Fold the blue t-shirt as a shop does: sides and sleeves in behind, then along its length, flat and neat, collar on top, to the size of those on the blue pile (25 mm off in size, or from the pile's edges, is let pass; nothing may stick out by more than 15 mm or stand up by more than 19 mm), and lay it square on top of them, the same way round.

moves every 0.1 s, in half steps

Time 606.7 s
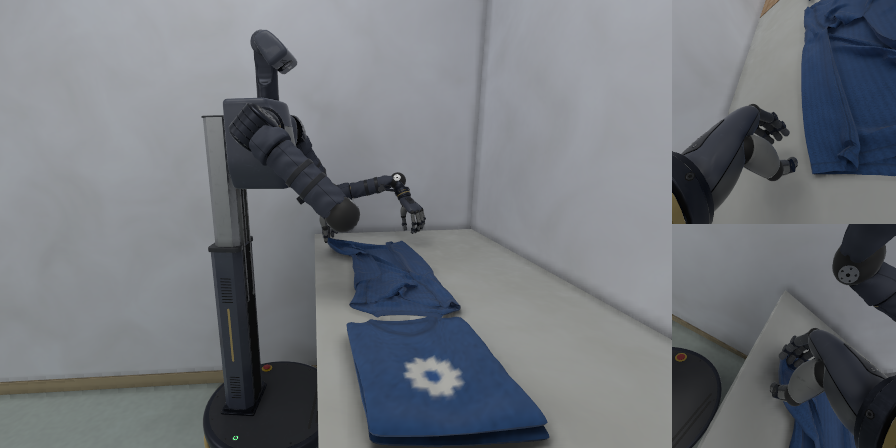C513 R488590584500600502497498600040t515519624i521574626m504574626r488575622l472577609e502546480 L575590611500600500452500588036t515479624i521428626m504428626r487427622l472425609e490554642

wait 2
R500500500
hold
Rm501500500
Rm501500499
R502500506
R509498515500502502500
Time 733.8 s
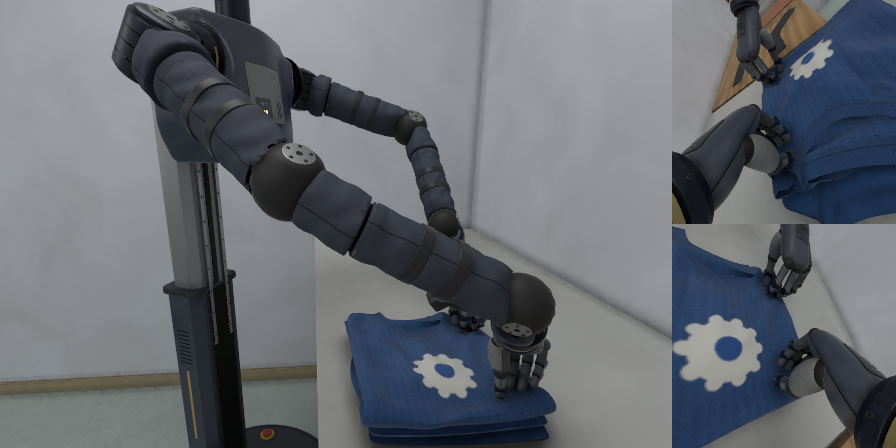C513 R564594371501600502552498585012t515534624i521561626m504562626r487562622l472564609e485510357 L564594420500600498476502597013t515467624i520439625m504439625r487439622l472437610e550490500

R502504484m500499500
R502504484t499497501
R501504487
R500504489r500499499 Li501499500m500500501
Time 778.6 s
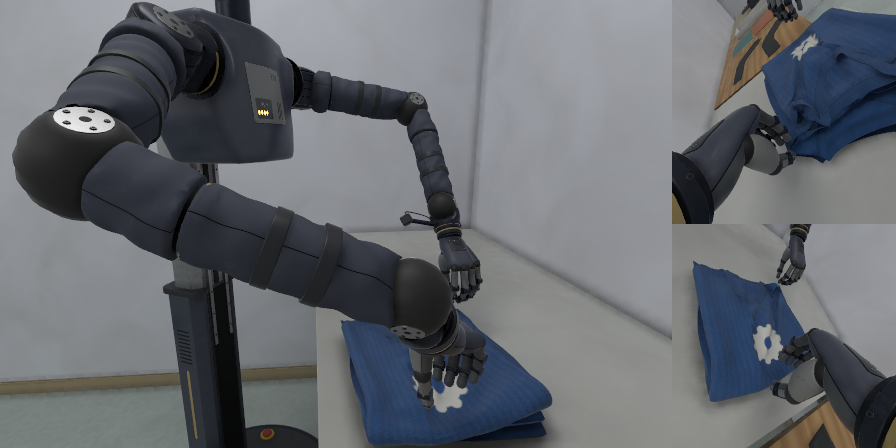C513 R532579354506599508562490578034t515522624i521572626m504571626r487572621l473574609e446502326 L566588443500600498485501599015t515468624i521439625m504438626r487438622l472435609e553477514

R518496508495530504500
R518496508497530503500
R517496506499530503500
R517498506500530504500
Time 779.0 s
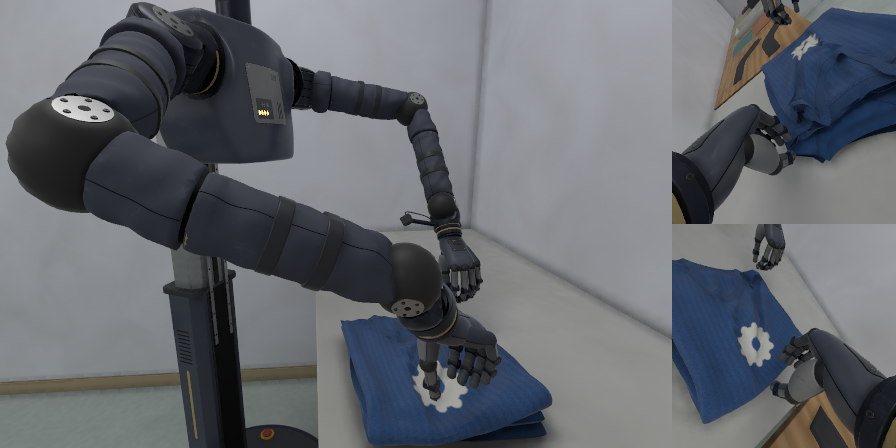C513 R536579355504600505578494562034t515522624i521572626m504571626r487572621l473574609e446500325 L566588443500600498485501599015t515468624i521439625m504438626r487438622l472435609e553477514

R518498508500530504500
R521498509500530504500
R520498507500530504500
R520498507498530505500
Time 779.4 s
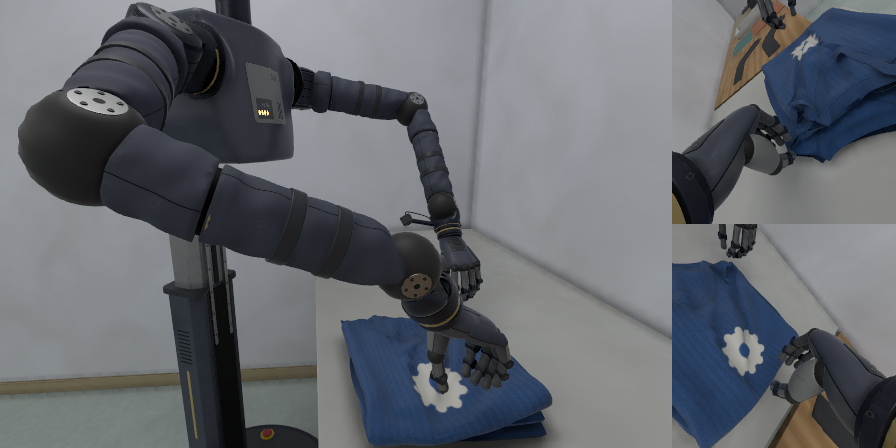C513 R541578356502600504590497544034t515522624i521572626m504571626r487572621l473574609e448499325 L566588443500600498485501599015t515468624i521439625m504438626r487438622l472435609e553477514

R518498508498530505500
R518498508500530504500
R520498507500530504500
R519500505500530504500
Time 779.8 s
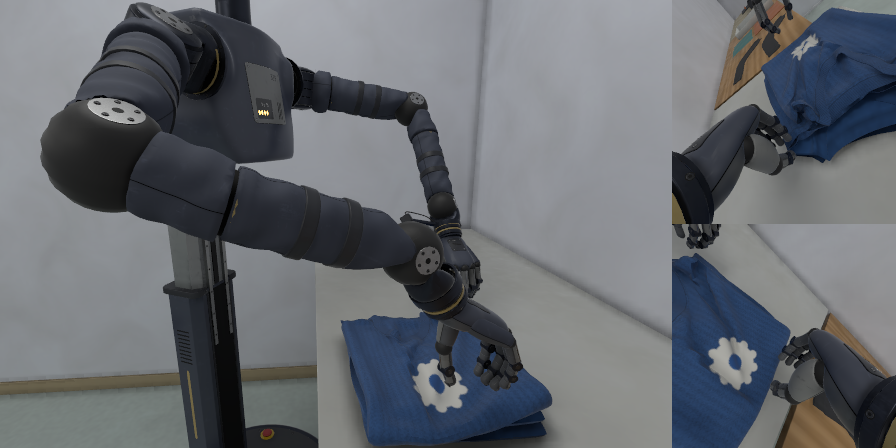C513 R545578358499600503597501523034t515522624i521572626m504571626r487572621l473574609e451501326 L566588443500600498485501599015t515468624i521439625m504438626r487438622l472435609e553477514

R519498505499530503500
R519500505497530503500
R521498505497530503500
R519498505500530504500
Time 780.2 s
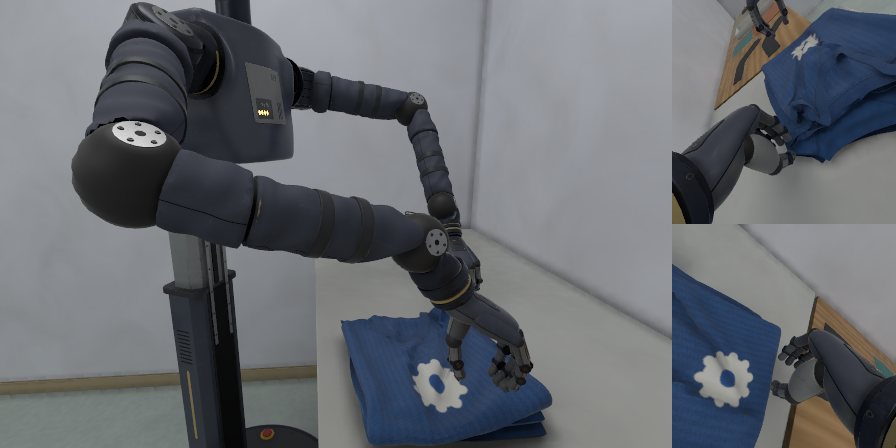C513 R549578359496600502600503500034t515522624i521572626m504571626r487572621l473574609e454505330 L566588443500600498485501599015t515468624i521439625m504438626r487438622l472435609e553477514

R519500505500530504500
R521500505498530505500
R519500505498530505500
R519498505498530505500
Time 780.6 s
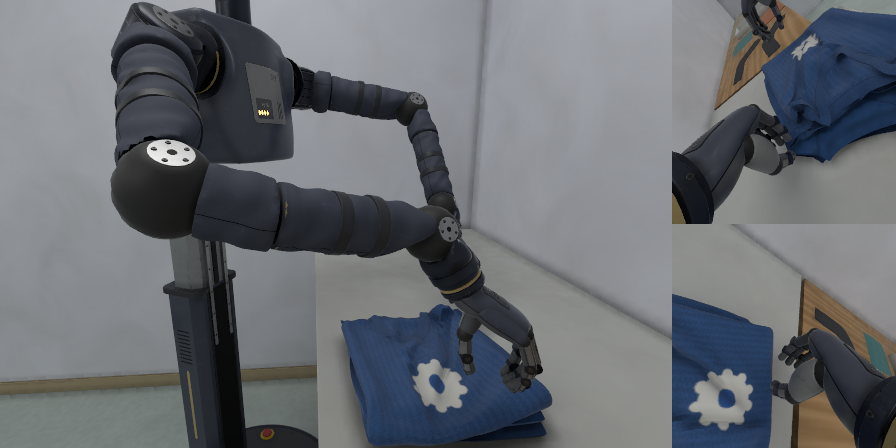C513 R553578360493600503597507478034t515522624i521572626m504571626r487572621l473574609e458509334 L566588443500600498485501599015t515468624i521439625m504438626r487438622l472435609e553477514

R519500505500530504500
R519500504500530504500
R516500502500530504500
R519500504501530504500
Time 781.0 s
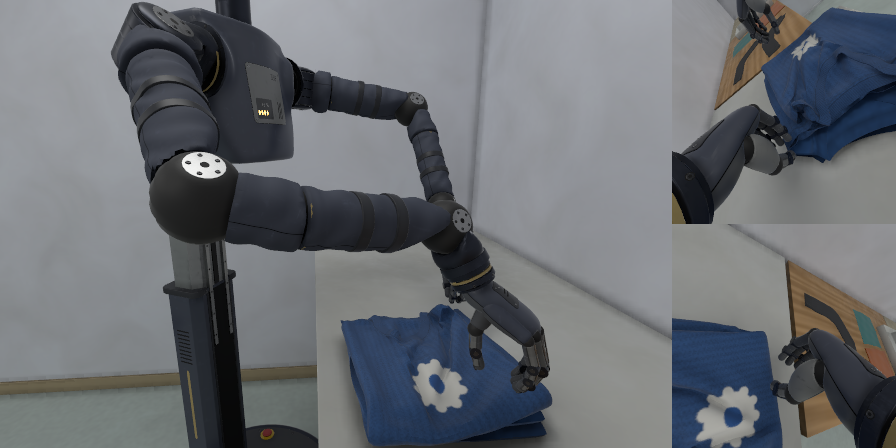C513 R557578361491599505589511456034t515522624i521572626m504571626r487572621l473574609e464512339 L566588443500600498485501599015t515468624i521439625m504438626r487438622l472435609e553477514

R519502504503528503500
R518504502504528505500
R518504502504530505500
R518504502503530503500
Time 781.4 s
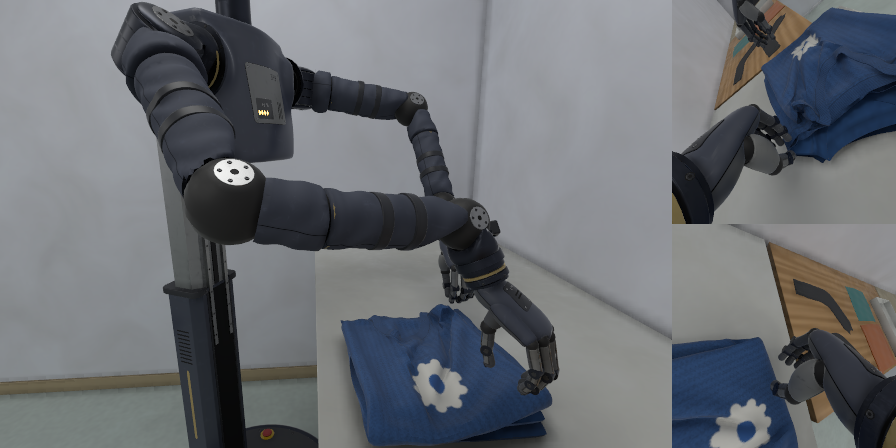C513 R561579361489599511577515438034t515522624i521572626m504571626r487572621l473574609e470514345 L566588443500600498485501599015t515468624i521439625m504438626r487438622l472435609e553477514

R516506502503528503500e529500525
R518506502503528503500e532498526
R518506502504530505500e530500529
R516508502504530505500e531502531
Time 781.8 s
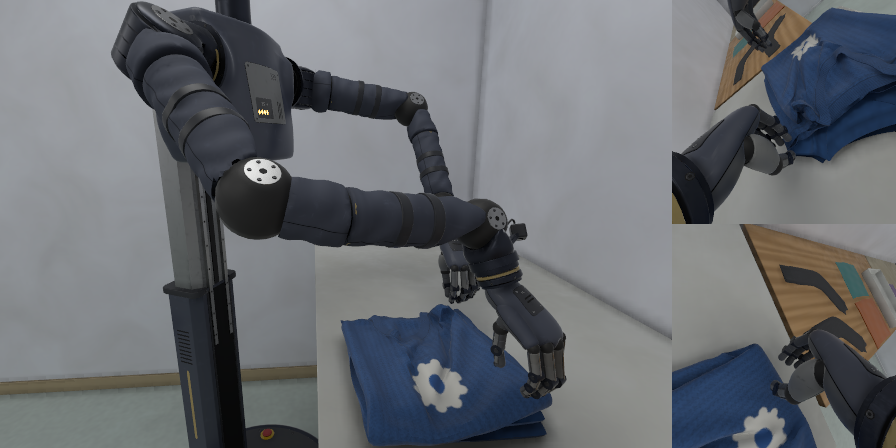C513 R564580362489598516561519423034t515522624i521572626m504571626r487572621l473574609e476514351 L566588443500600498485502599015t515468624i521439625m504438626r487438622l472435609e553477514

R516508502503530503500
R516508502503530503500
R515508501504530505500
R517508500504528505500
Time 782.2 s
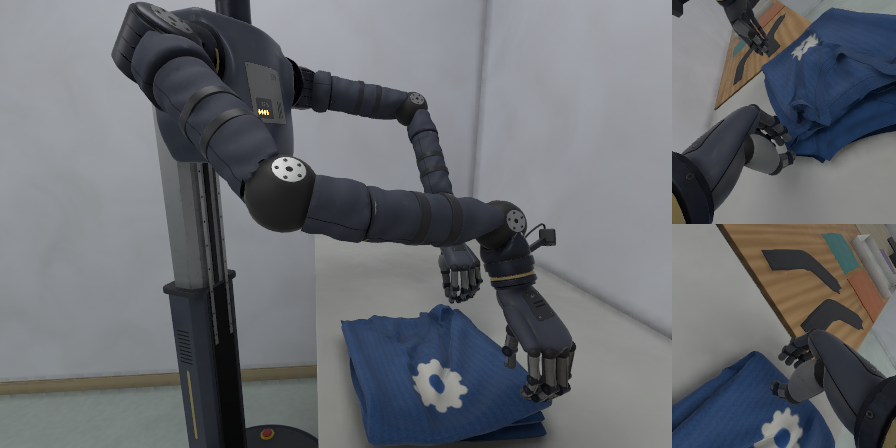C513 R568582362490597521544523413034t515522624i521572626m504571626r487572621l473574609e483514358 L566588443500600498485501599015t515468624i521439625m504438626r487438622l472435609e553477514

R513508501501520504500
R507502502500510500500
R500500500
R497500499500500500500
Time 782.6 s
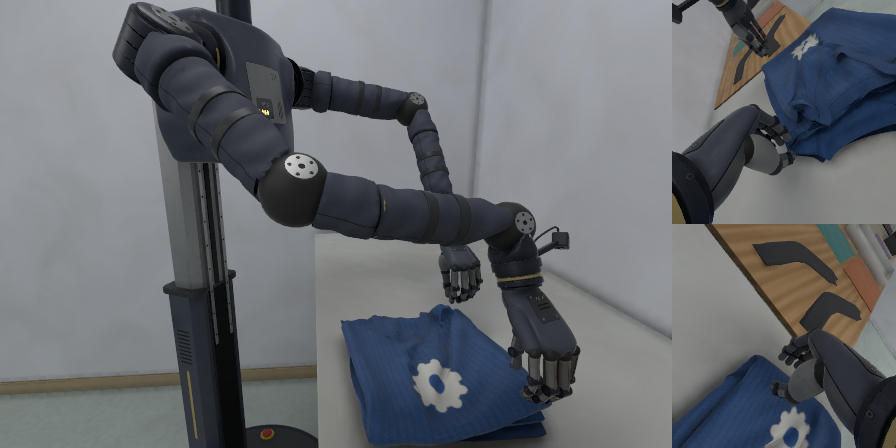C513 R569583362491597523535524410034t515522624i521572626m504571626r487572621l473574609e486513361 L566588443500600498485502599015t515468624i521439625m504438626r487438622l472435609e553477514

hold
hold
R503504501
R505510502
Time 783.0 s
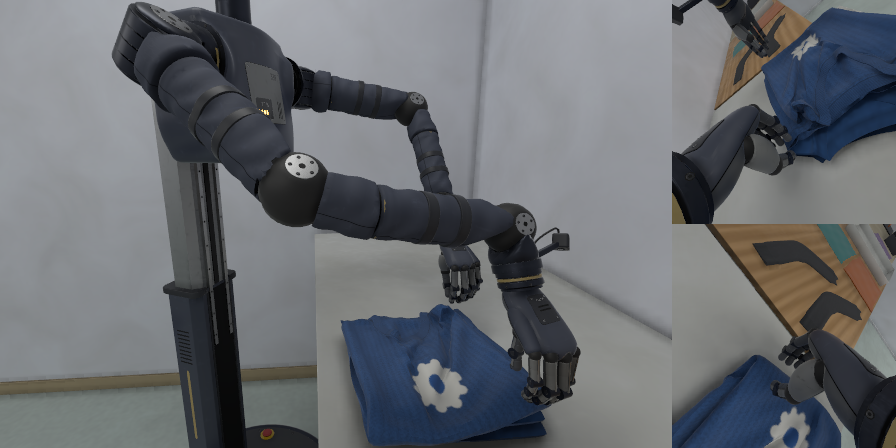C513 R570584362491597523535524410034t515522624i521572626m504571626r487572621l473574609e486513361 L566588443500600498485501599015t515468624i521439625m504438626r487438622l472435609e553477514

R508518503
R507522502
R507524502
R507526502
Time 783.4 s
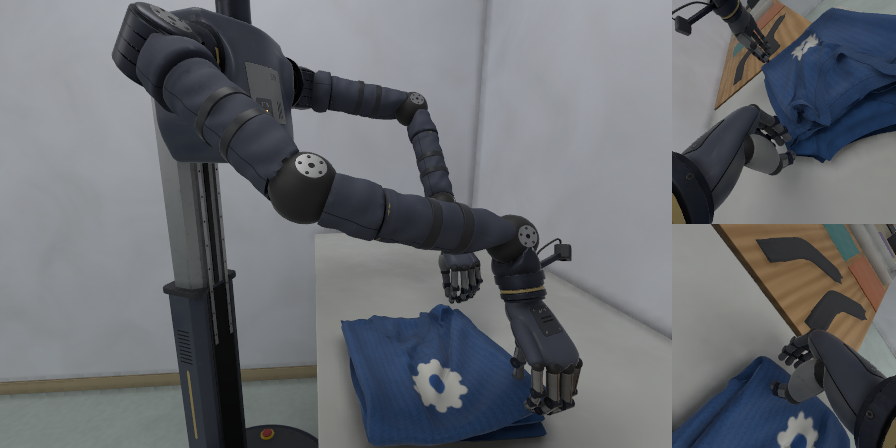C513 R571589363491597523535525410034t515522624i521572626m504571626r487572621l473574609e488513365 L566588443500600498485501599015t515468624i521439625m504438626r487438622l472435609e553477514

R505528502
R503528501
R501524502
R500520500
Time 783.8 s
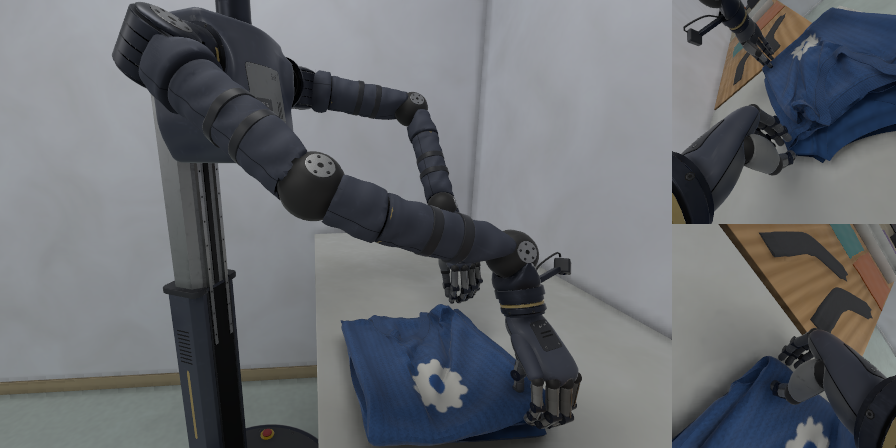C513 R572594363491597523536525410034t515522624i521572626m504571626r487572621l473574609e491513370 L566588443500600498485502599015t515468624i521439625m504438626r487438622l472435609e553477514

R500512500
hold
R500502500
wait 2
R499500503t500505500i500494500m500495500r500496500l500495500
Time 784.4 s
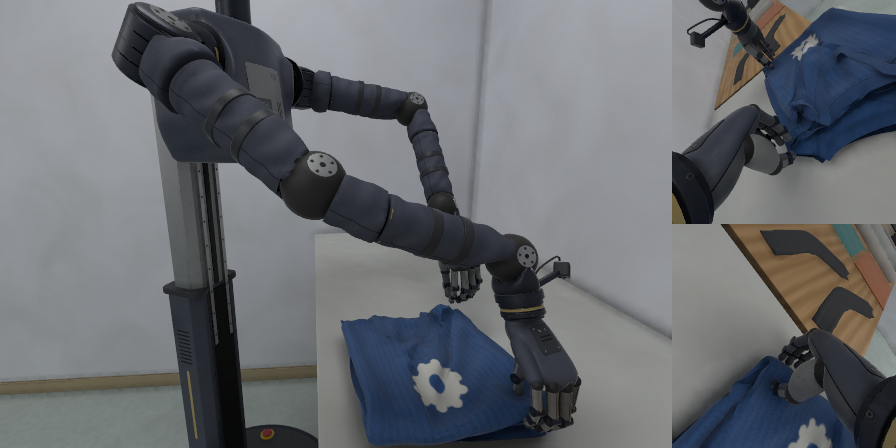C513 R572595363491597523536525410034t515522624i521572626m504571626r487572621l473574609e491513371 L566588443500600498485502599015t515468624i521439625m504438626r487438622l472435609e553477514

R498500505
Ri500494500m500494500r500495500l500495500
R497502503t501504500i500494500m500494500r500496500l500495500
R497502503t501504500i500494500m500494500r500496500l500495500
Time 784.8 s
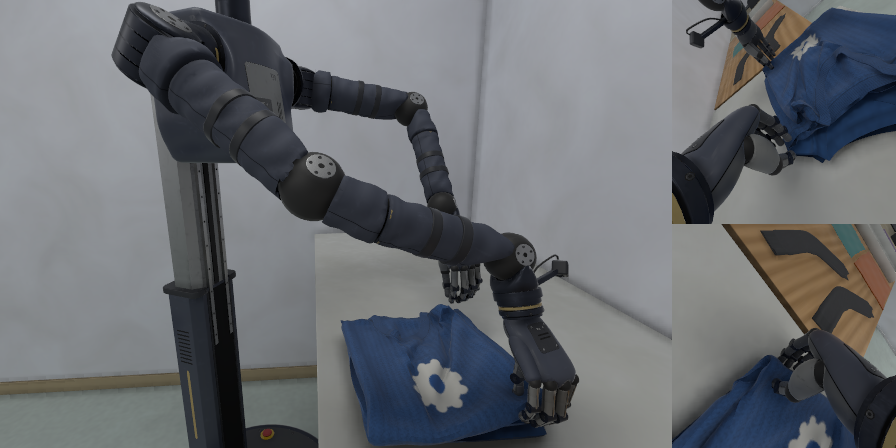C513 R572595364491597523536524410023t514526624i521564626m504564626r487566621l473567609e491514371 L566588443500600498485502599015t515468624i521439625m504438626r487438622l472435609e553477514

R498502505t500504500i500493500m500494500r500496500l500495500
R498500505t500505500i500493500m500494500r500496500l500495500
R498502505t500505500i500492499m500494499r500496500l500495500
R498502505t500506500i500492499m500494499r500495500l500495500
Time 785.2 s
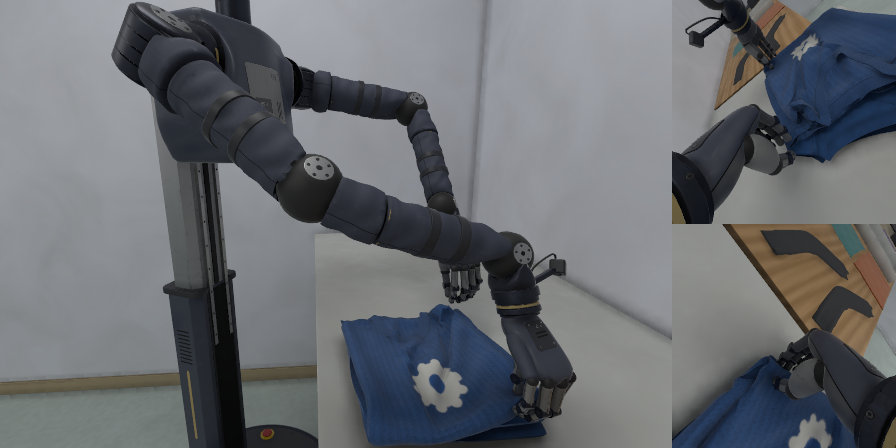C513 R571595365491597523536524410013t515529625i521557626m504557626r487561621l472560609e490514371 L566588443500600498485502599015t515468624i521439625m504438626r487438622l472435609e553477514

R498502507t500507499i500492499m500494499r500495500l500495500
Rt500508500i500493499m500494500r500495500l500495500
Rt500503499i500493498m500494499r500495500l500495500
Ri499496499m500493499r500495500l500495500
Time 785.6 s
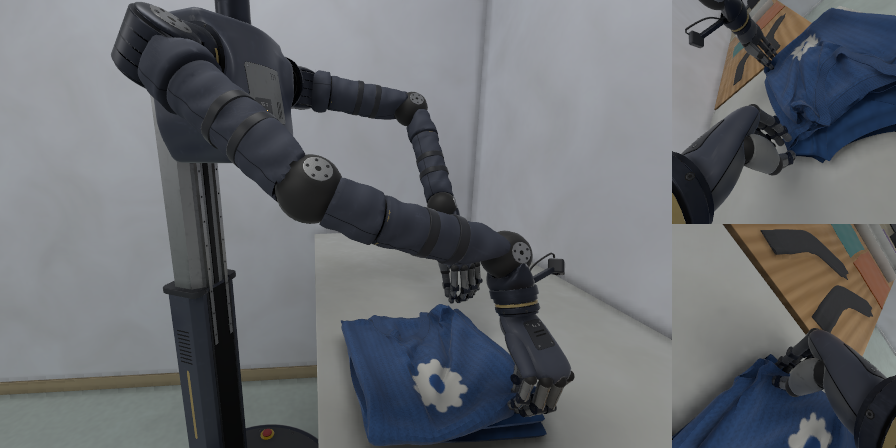C513 R571595365491597523535524410007t515530626i522552626m504552626r487555621l472554609e490514370 L566588443500600498485502599015t515468624i521439625m504438626r487438622l472435609e553477513

Rt500514496i499493497m500497498r500492500l500495500
Rt502529490i498486494m500495496
Rt504541483i498481491m501492495
Rt505544479i498479490m501490494
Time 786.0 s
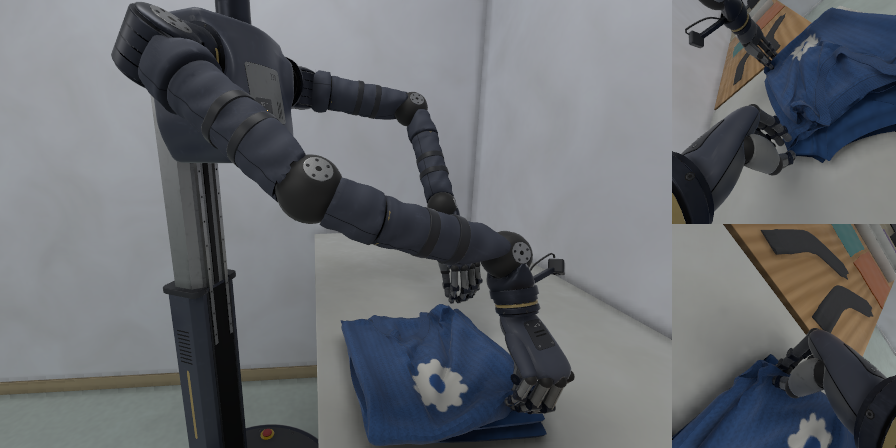C513 R571595365491597523535524410004t515531625i521549625m504551625r487549622l472549609e490514371 L566588443500600498485502599015t515468624i521439625m504438626r487438622l472435609e553477514

hold
hold
R500500500m501489494
R500496496t505542479
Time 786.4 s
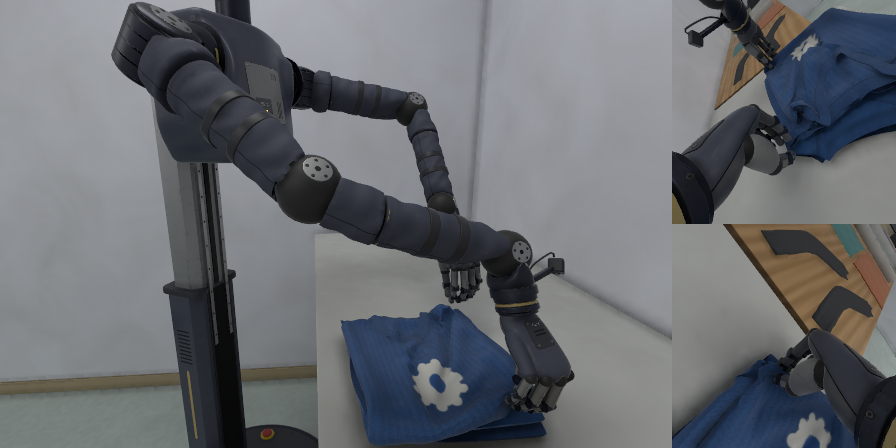C513 R571594365491597523536524410003t515533625i521551626m506551625r487549622l472549609e490514370 L566588443500600498485502599015t515468624i521439625m504438626r487438622l472435609e553477514

R502492493i498477488
R503490490
R503494486
R502496484
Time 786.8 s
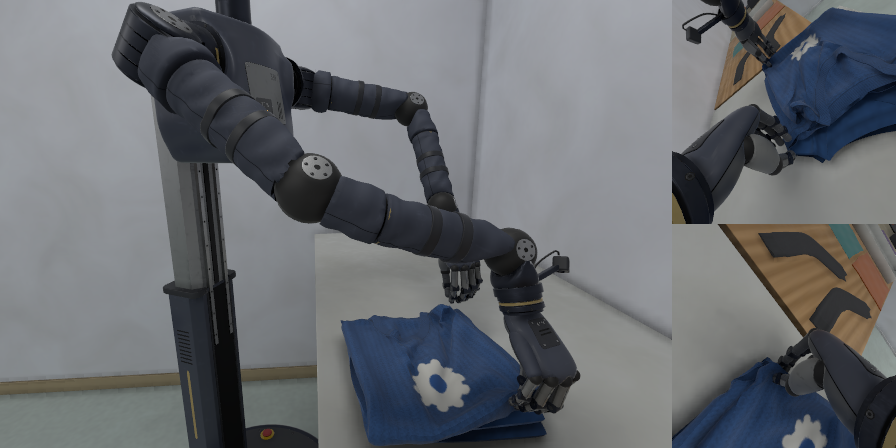C513 R572593363491597523535524410003t516534625i521552626m507552626r487548622l472549609e490514369 L566588443500600498485502599015t515468624i521439625m504438626r487438622l472435609e553477514

R502498484
R504500481
R504500481
R502500482
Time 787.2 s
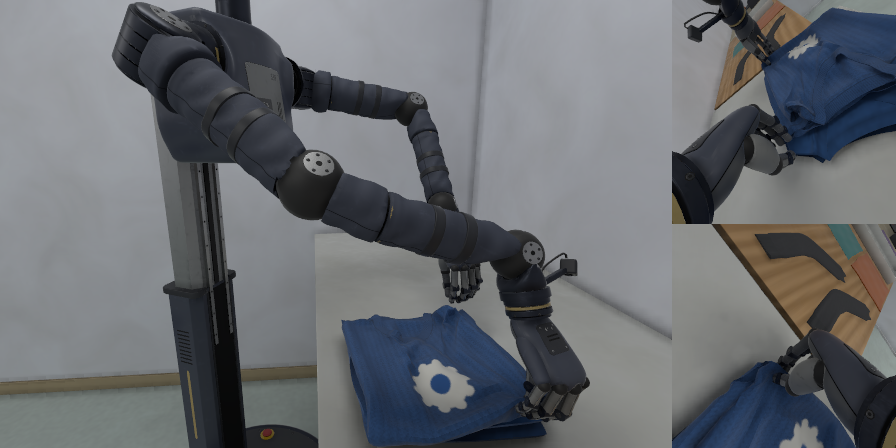C513 R572593359491597523535525410003t516534625i521552626m507552626r487548622l472549609e491513369 L566588443500600498485502599015t515468624i521439625m504438626r487438622l472435609e553477514

R502500482
R504498481
R502498484
R502500489
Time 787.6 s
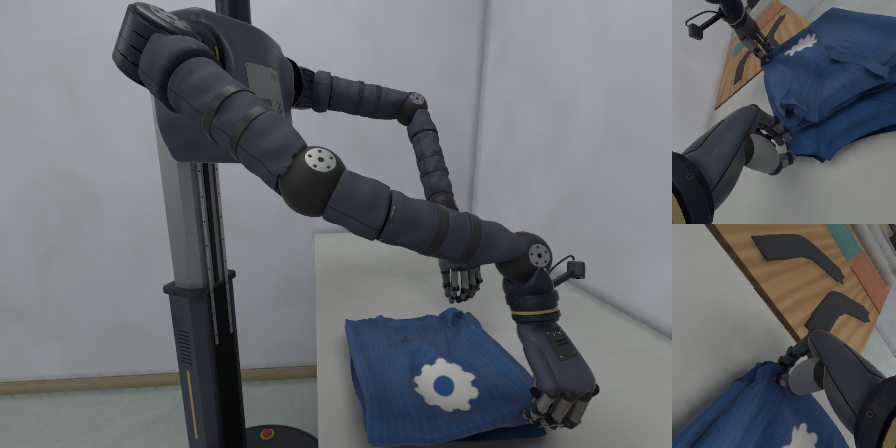C513 R573593356491597523536525410003t516534625i521552626m507552626r487548622l472549609e492511369 L566588443500600498485502599015t515468624i521439625m504438626r487438622l472435609e553477514

hold
hold
R500500500
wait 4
L504500494497502499500t500505500i500494500m500495499r500494500l501495500
L509500490496502500500t500508500i500491500m500492499r500492500l501492500
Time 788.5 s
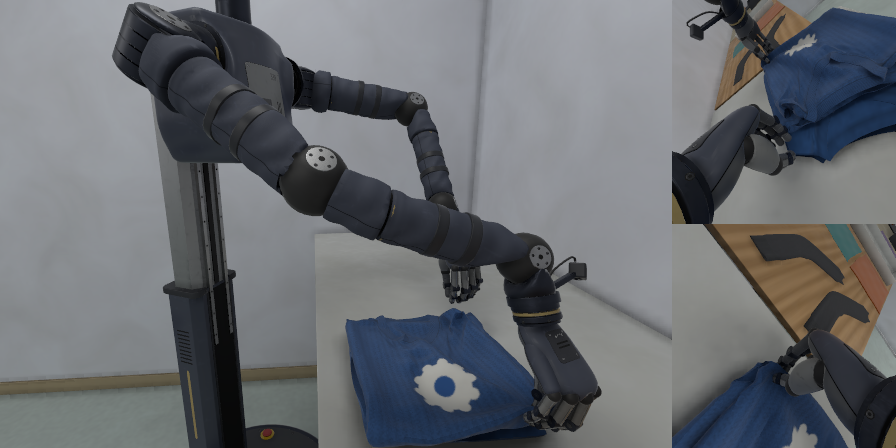C513 R573593355491597523536524410003t516534625i521552626m507552626r487548622l472549609e492511369 L567588442500600498486502599017t515469624i521437625m504437625r487437622l472434609e553477513

L512500487496502500500m500493500r500493500
L512500482493502498500l500497500
L512500482493504498500
L511500485493504498500
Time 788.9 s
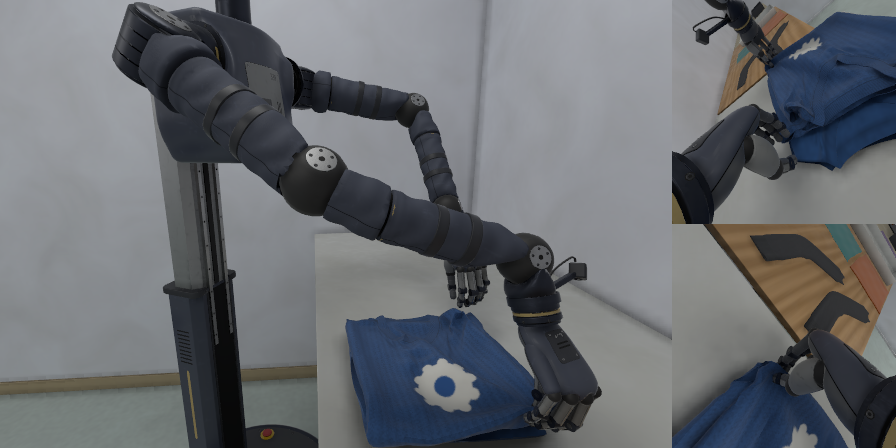C513 R573593355491597523536524410003t516534625i521552626m507552626r487548622l472549609e492511369 L569588439501600494487506599031t515476624i521430625m504430625r487430622l473428609e553478510

L513498484491504499500
L511502485491504499500
L509504486493502498500
L508510488
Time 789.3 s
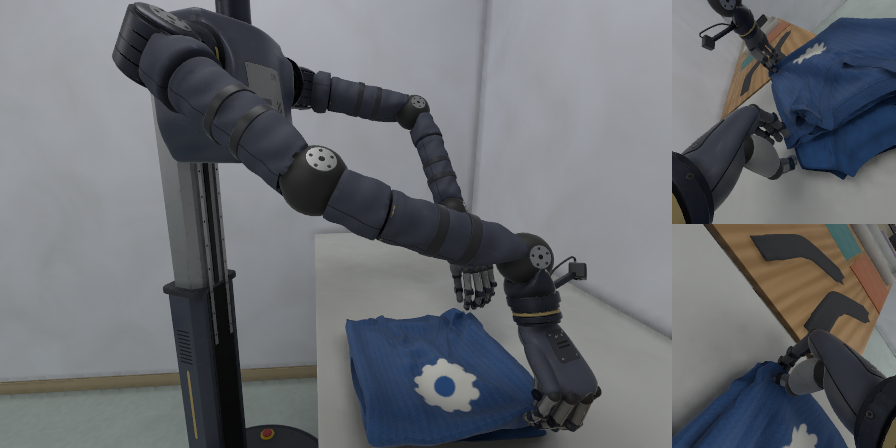C513 R573593355491597523536524410003t516534625i521552626m507552626r487548622l472549609e492511369 L572588435501599487490513599031t515476624i521430625m504430625r487430622l473428609e553480508

L506518489497500499500e495526493
L505526490e494530490
L502524495e495528491
L500520496e494524496
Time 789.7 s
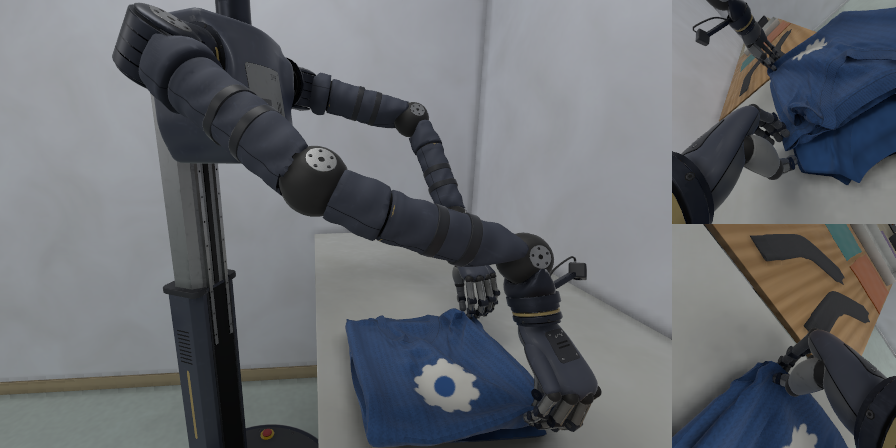C513 R573593355491597523535524410003t516534625i521552626m507552626r487548622l472549609e492511369 L573593433501599486490514599031t515476624i521430625m504430625r487430622l473428609e552485506

L499518498e494520496
L499514498e496516495
L500510500e497510499
Le498506501
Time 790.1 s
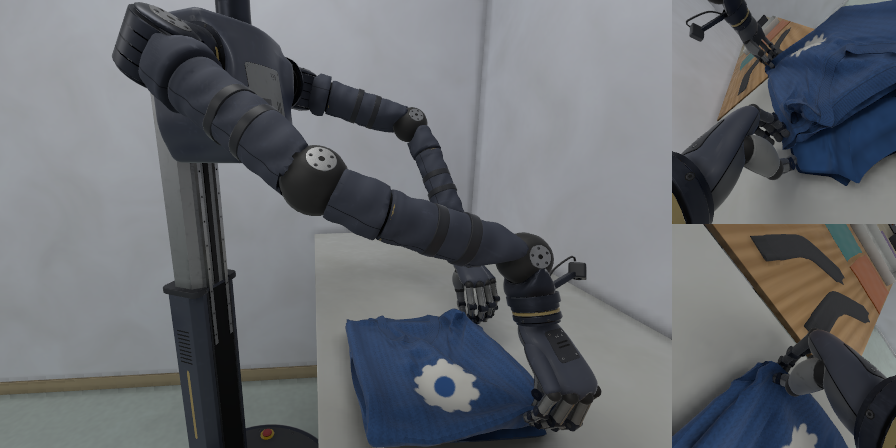C513 R573593355491597523536524410003t516534625i521552626m507552626r487548622l472549609e492511369 L573596433501599486490514599031t515476624i521430625m504430625r487430622l473428609e551488505

hold
L500502500
Lt500501501
hold
Lt500496500i500504500m500505500r500505500l500505500
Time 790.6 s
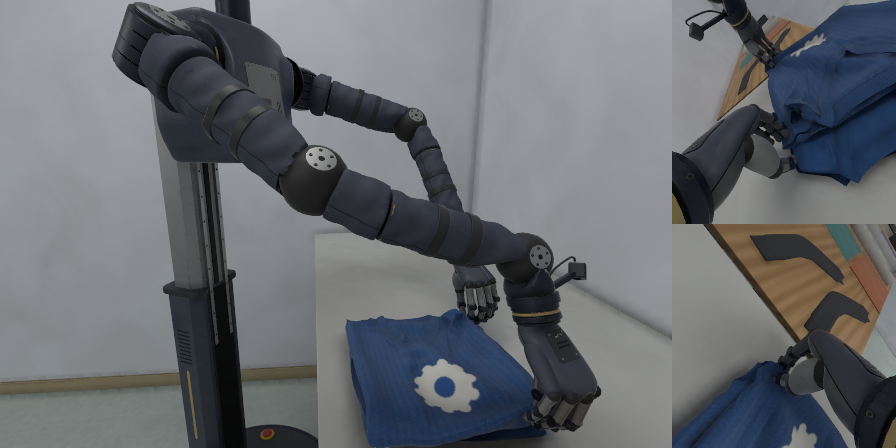C513 R573593355491597523536524410003t516534625i521552626m507552626r487548622l472549609e492511369 L573596433501599486490514599031t515476625i521430625m504430625r487430622l473428609e551488505

L499502498t500495500
L500502496t500494500i500504500m500505500r500505500l500505500
Lt500495500i500504500m500505500r500505500l500505500
L500500496t500495500i500504500m500505500r500505500l500505500
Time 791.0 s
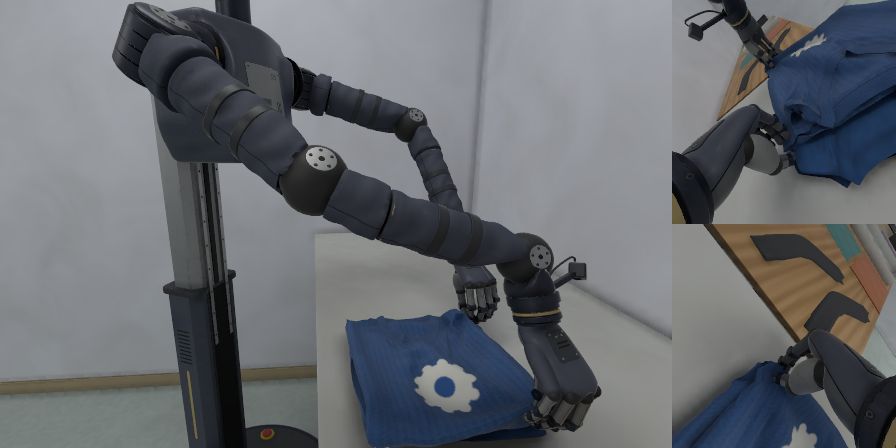C513 R573593355491597523536524410003t516534625i521552626m507552626r487548622l472549609e492511369 L573596432501599486490514599019t515469625i521435625m504437626r487437622l473435609e551488505

L500500496t500495500i500505500m500506500r500506500l500505500
L500500496t500495500i500505500m500506500r500506500l500505500
Lt500495500i500505500m500506500r500506500l500505500
L501502497t500495500i500506500m500506500r500506500l500505500
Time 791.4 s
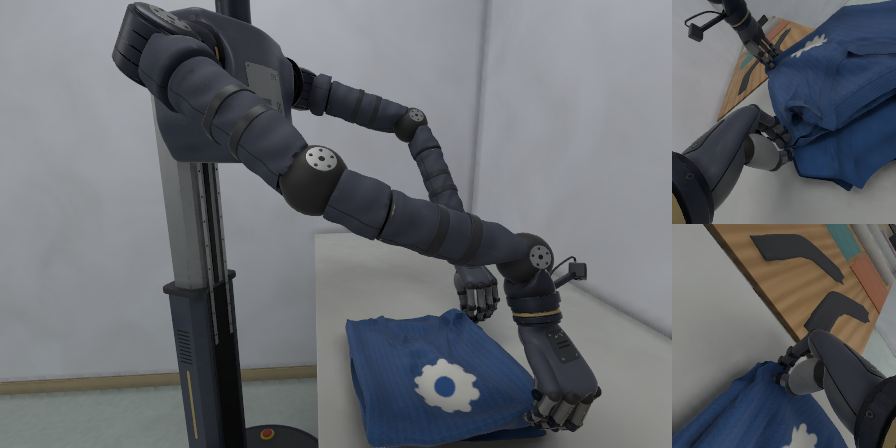C513 R573593355491597523536524410003t516534625i521552626m507552626r487548622l472549609e492511369 L573596431502599486490514599007t515463625i521439626m504444626r487445622l472442609e551488504

L500502496t500495500i500506500m500506500r500506500l500505500
Lt500495500i500507500m500506500r500506500l500506500
L500502500t500494499i500508499m500506499r500506500l500506500
Lt500493500i500509499l500505500
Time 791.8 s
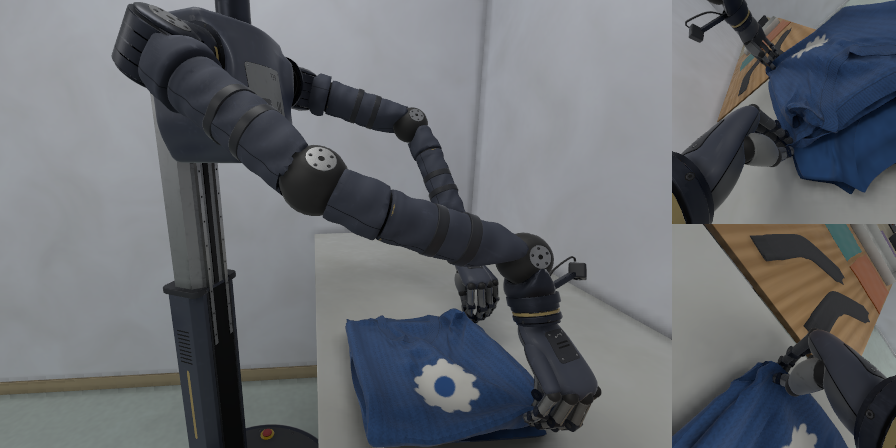C513 R573593355491597523536524410003t516534625i521552626m507552626r487548622l472549609e492511369 L573595430502599486490514598000t515461625i521445627m504449627r487452622l472449610e551488503

Lt500494499i500508498
Lt501482493i499512496m501507497
Lt503466485i498521491m501512494
Lt505457477i497526488m501514492
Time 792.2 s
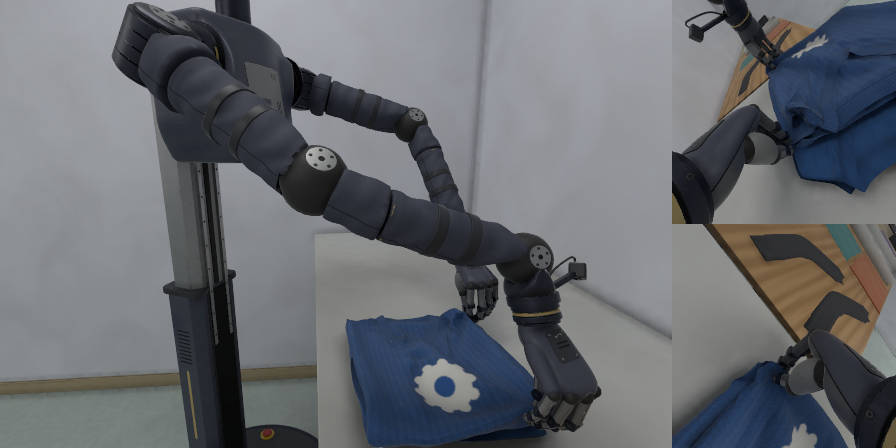C513 R573593355491597523536524410003t516534625i521552626m507552626r487548622l472549609e492511369 L573595430501599486490514599000t514459625i520446627m502451626r487453622l472451609e551488503

hold
Lt506458478
L500504500m500513493
hold
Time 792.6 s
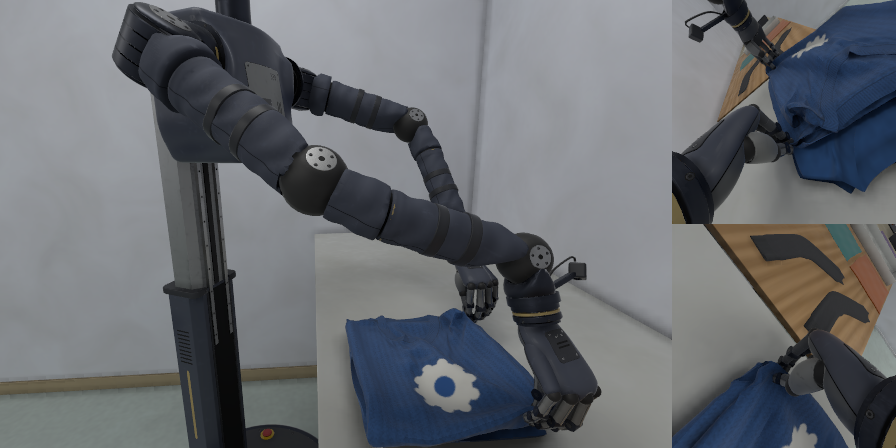C513 R573593355491597523536524410003t516534625i521552626m507552626r487548622l472549609e492511369 L573595431502599486490514599000t515458625i522446627m505451626r487453622l472451609e551488503

hold
hold
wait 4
L499500503
L500498504
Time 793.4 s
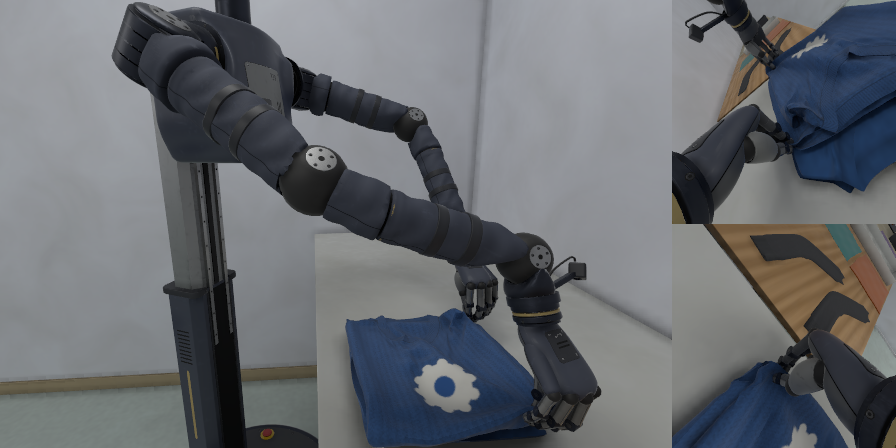C513 R573593355491597523536524410003t516534625i521552626m507552626r487548622l472549609e492511369 L573595431501599486490514599000t514455625i522448626m504451627r487453622l472451609e551488504

L499496509
L500496511
L501496513
L499496513
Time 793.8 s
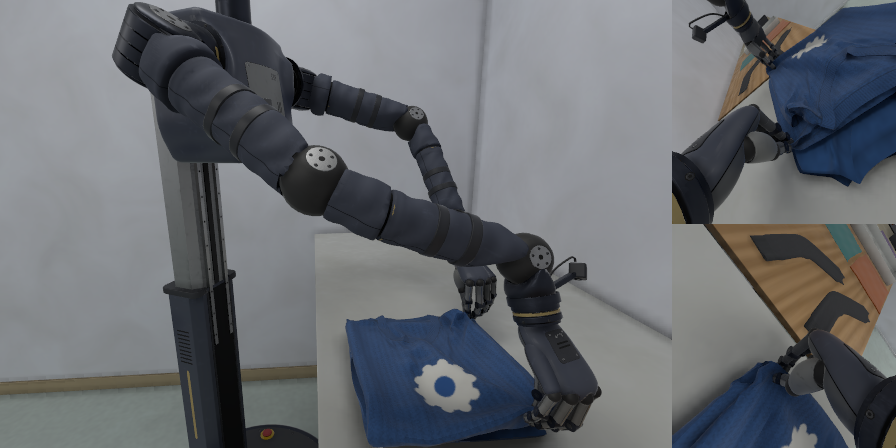C513 R573593355491597523536524410003t516534625i521552626m507552626r487548622l472549609e492511369 L573594433502599486490514599000t514455625i522447626m504451627r487453622l472451609e551487506

L497498514
L497500514
L499500513
L498500511
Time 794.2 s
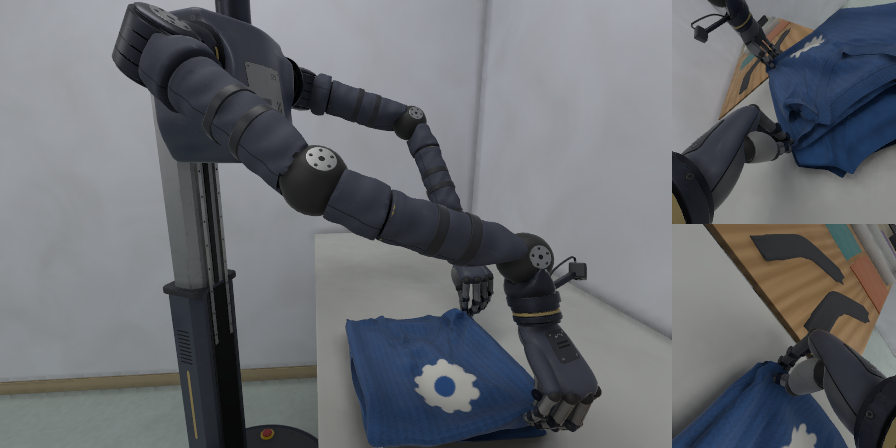C513 R573593355491597523536524410003t516534625i521552626m507552626r487548622l472549609e492511369 L572594436502599486490514599000t514454625i522447626m504451627r487453622l472451609e551487508

L498500511
L497500510
L498500507
L499500503
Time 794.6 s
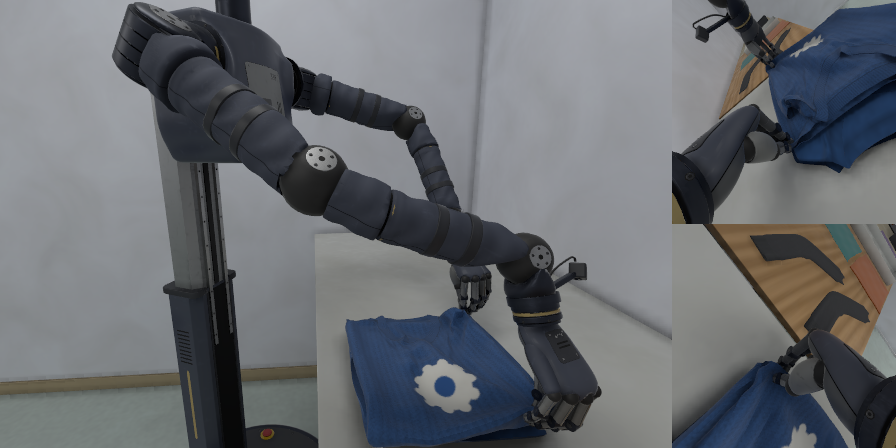C513 R573593355491597523536524410003t516534625i521552626m507552626r487548622l472549609e492511369 L572594438502599486490514599000t514454625i522447626m504451627r487453622l472451609e551486510

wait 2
L499500503
L498500507
L499502509
L500502511
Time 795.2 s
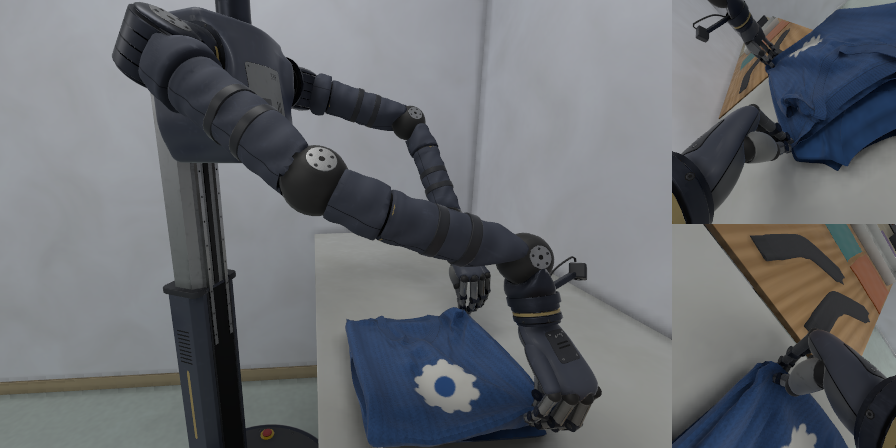C513 R573593355491597523536524410003t516534625i521552626m507552626r487548622l472549609e492511369 L572594438501599486490514599000t514454625i522447626m504450627r487453622l472451609e551486511

L498502511
L498502511
L499502509
L498502507
